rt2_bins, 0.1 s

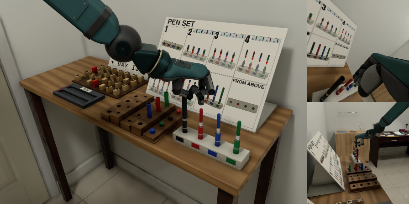R 671 -246 942, 28 -6 -96, 85 -45 28, 0, tips 21 44 80, 17 48 125, 6 43 75. Camera 322 -692 1257, 39 78 -48, 88 -48 -7

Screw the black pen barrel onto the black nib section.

0 127 129 131 130 136 130 255 128 128 128 128 127 128 128 128 128
